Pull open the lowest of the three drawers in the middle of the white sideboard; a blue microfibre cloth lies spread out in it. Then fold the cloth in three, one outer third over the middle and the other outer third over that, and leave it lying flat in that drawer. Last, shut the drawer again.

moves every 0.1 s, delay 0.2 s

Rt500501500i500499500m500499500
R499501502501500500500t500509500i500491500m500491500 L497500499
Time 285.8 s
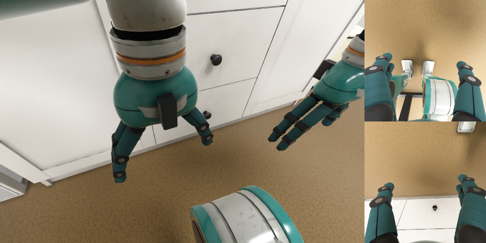C546 R565562303500600500408500461126t500425646i512574647m488574647e630474281 L494553283500600501593499538126t500575645i512426647m488426647e419503286

R497504505503500501500t500512500i500488500m500488500 L493500497
R493509510506500503500t500511499i500489499m500489499 L487500494
R488514515510500504500t500508499i500490499m500490499 L479500491
R485518520514500505500t500506500i500489500m500489500 L474500489
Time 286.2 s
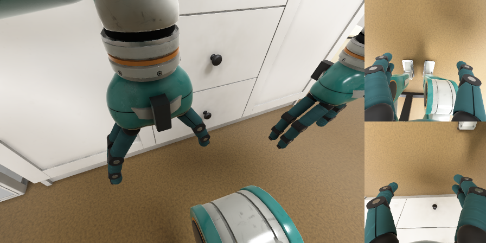C546 R564563304499600502408500461115t500433646i512565647m488565647e630475281 L493553283500600501593499538126t500575645i512426647m488426647e417503286

R482521524516500507500t500506500i500488500m500488500 L472500488
R481523526517500507500t500506500i500488500m500488500 L471500488
R480524527518500507500t500507500i500488500m500488500 L470500488
R480524527518500507500t500508500i500488500m500488500 L470500488
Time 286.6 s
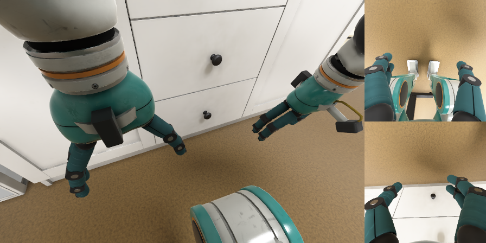C546 R557572314490597523408500461089t500444646i512550647m488550647e628487276 L481553277501600501593499538126t500575645i512426647m488426647e407503281

R481524527518500508500t500509500i500490500m500490500 L471500488
R481524527518500508500t500509500i500495500m500495500 L472500489
R481524527518501507500t500509500i500496500m500496500 L473500489
R483522524516501506500t500509500i500498500m500498500 L484499493501502499500e484512473
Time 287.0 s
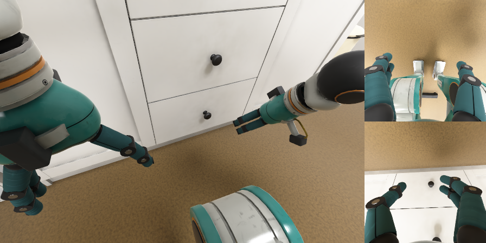C546 R548582326480586547408500461066t500453646i512537647m488537647e622503267 L468553272501600501593499538126t500575645i512426647m488426647e394501274

R486518520513500505500t500503500i500496500m500496500 L497499498502504499500e502546457
R488515518512500505500t500514498i500487498m500487498 L495500498501501500500e516566440
R487517520513500505500t500503500i500498500m500498500 L488502495498497502500e518554442
R484521525515500506500t500501500i500503500m500503500 L489503496e511527468
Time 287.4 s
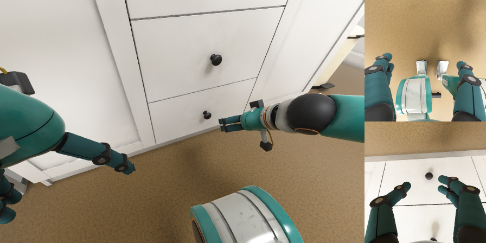C546 R541590336474573563408500461055t500462646i512534647m488534647e611517258 L463553270502600502594497535126t500575645i512426647m488426647e388508261

R482523528516501507500 Le504508491
R484523527514501506500
R485521526510500504500
R486519526
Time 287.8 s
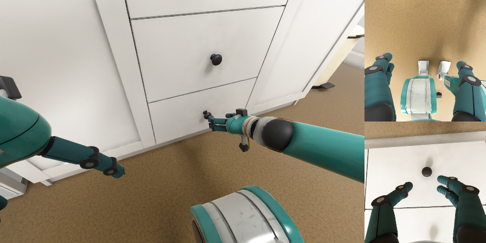C545 R536593343468555577408500462050t500466645i512532646m488532646e595526246 L461549265501600500593499538126t500575645i512426647m488426647e394517242

R488516524
R492511518
R496506510
R499502505
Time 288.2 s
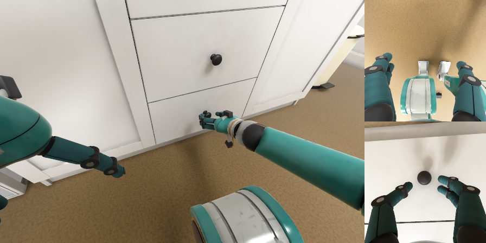C545 R529602355466547581408500461051t500465645i512533646m488533646e576535249 L461549265500600501593499538126t500575645i512426647m488426647e394517242

hold
hold
hold
R499503503t500505500i500496500m500496500
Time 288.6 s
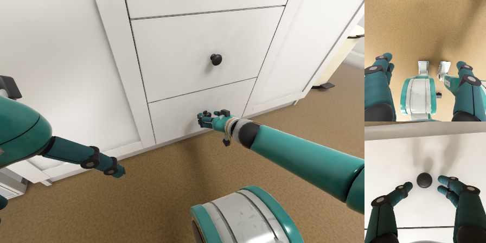C545 R528603357466547581408500462051t500465645i512533646m488533646e574535252 L461549265500600501593499538126t500575645i512426647m488426647e394517242

R498505506
R498505507t500505500i500496500m500496500
R499503506t500505500i500496500m500496500
R499502503t500505500i500496500m500496500
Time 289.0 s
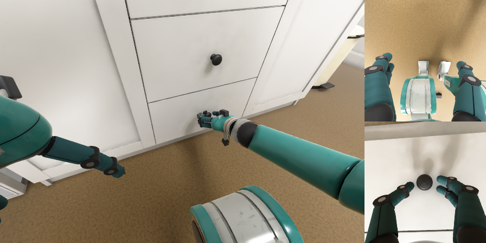C545 R528604358466547581408500462044t500469645i512530646m488530646e572536253 L461549265500600501593499538126t500575645i512426647m488426647e394517242

Rt500505500i500496500m500496500
Rt500505500i500496500m500496500
Rt500505500i500496500m500496500
Rt500499500i500496500m500496500
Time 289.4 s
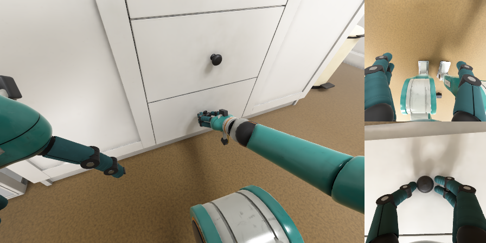C545 R527605359466547581408500462035t500474645i512526646m488526646e571536254 L461549265500600501593499538126t500575645i512426647m488426647e394517242

Rt500499500i500496501m500496501
Ri500496500m500496500
Ri500501500m500495500
Rm500495500
Rm500495500
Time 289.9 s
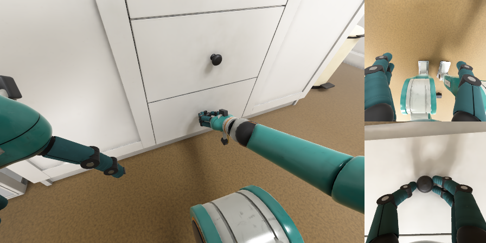C545 R527605359466547581408500462030t500474646i512522647m488521647e571536254 L461549265500600501593499538126t500575645i512426647m488426647e394517242

Rm500498500
Rt500511497i500492498m500493497
Rt500518494i500486496m500488495
hold
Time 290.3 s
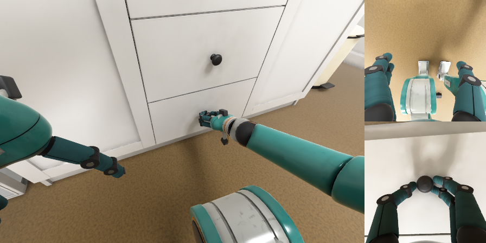C545 R527605359466547581408500462029t500474646i512523647m488517647e571536254 L461549265500600501593499538126t500575645i512426647m488426647e394517242

R501500499t500518493i500485495m500487495
R502500496t500521491i500483494m500485494
R503500492t500524489i500480492m500483492
R505500488t500527487i500477491m500481491
R507500483t500530485i500475490m500478490
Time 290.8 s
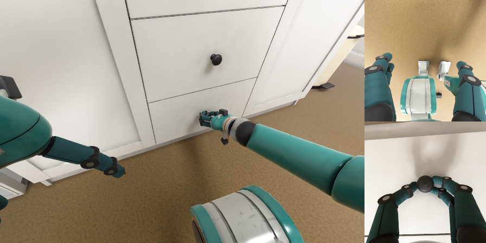C545 R527605359466547582408500462023t500478645i512521646m488515646e571536254 L461549265500600500593499538126t500575645i512426647m488426647e394517242

R509500476t500531484i500474489m500478489
R512501470
R515501463
R517501456
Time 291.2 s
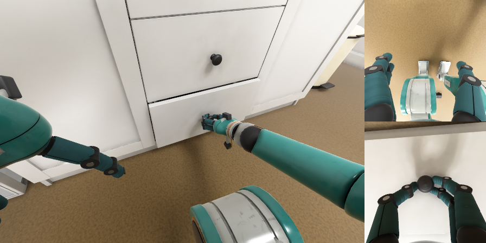C545 R530605354466547582408500462022t500478644i512521646m488513645e572536248 L461549265500600500593499538126t500575645i512426647m488426647e394517242

R520501450
R520501448
R521501448
R520501448
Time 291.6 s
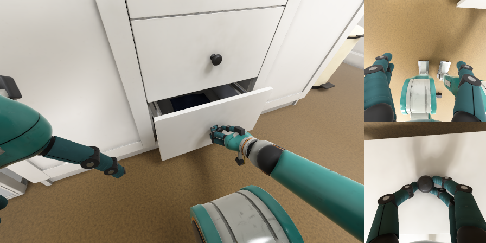C545 R537605337466547582408500462022t500479644i512521646m488513645e572532232 L461549265501600501593499538126t500575645i512426647m488426647e394517242

R520501448
R520501449
R519501451e500481473
R518502454e508481478
